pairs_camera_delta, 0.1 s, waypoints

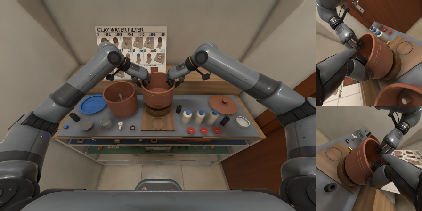R 86 -111 583, -1 43 90, -100 0 -1, 2, tips 17 37 123, 24 54 126, 6 56 125, -14 61 121. L -89 -111 583, 0 42 91, -100 0 0, 2, tips 17 -39 123, 24 -57 125, 6 -58 125, -14 -63 121. Base. Head 0 50. Camera 582, 0 -64 -77

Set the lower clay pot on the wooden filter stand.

R: position x=+2 y=+1 z=-1 rotation rx=+0.2 ry=+0.2 rz=+0.1 grip=-2 thumb thumb_x=+5 thumb_y=+28 thumb_z=-13 index index_x=-2 index_y=-22 index_z=-10 middle middle_x=+0 middle_y=-9 middle_z=-5 ring ring_x=+0 ring_y=-2 ring_z=+0 | L: position x=+0 y=+2 z=-1 rotation rx=+0.1 ry=-0.2 rz=-0.2 grip=-2 thumb thumb_x=+6 thumb_y=-28 thumb_z=-13 index index_x=-1 index_y=+17 index_z=-8 middle middle_x=+0 middle_y=+11 middle_z=-5 ring ring_x=+0 ring_y=+3 ring_z=-1 | base forward=+0 left=+0 turn_left=+0.0 | head pan=+0.2 tilt=+0.0
